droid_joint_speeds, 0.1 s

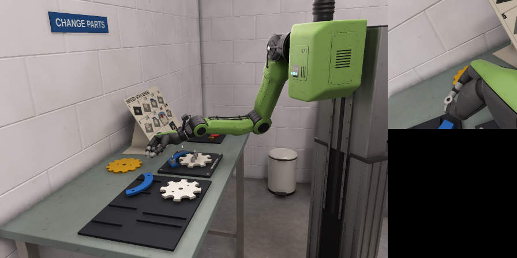R joints 0 22 102 -37 95, 591 -286 89, 74 44 -51, 51 -86 -1, 4, tips 15 34 124, 15 62 125, 7 45 66, -10 42 58. Torso joints 785. Base. Camera 775 812 512, -30 -91 -29, -94 33 -5

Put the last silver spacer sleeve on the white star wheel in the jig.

[0.04, -0.03, -0.07, 0.04, -0.03, 1.00, 0.000, 0.000, 0.000, 0.000, 0.000, 0.000, 0.000, 0.000, 0.000, 0.000, 0.000, 0.000, 0.000, -0.236, 0.001, -0.14]
